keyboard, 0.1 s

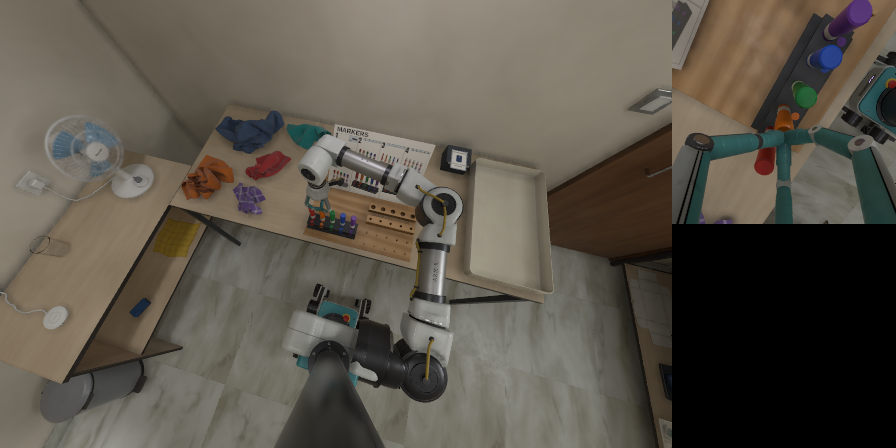R -63 830 387, 0 100 0, -26 0 -97, 0, tips 0 -5 197, 4 2 197, -4 2 197. Base. Camera 998, 0 93 36, 100 0 0

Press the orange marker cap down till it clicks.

> a10 r1 w3 z15 thumb 0 -1 0 index 1 1 0 middle -2 1 0
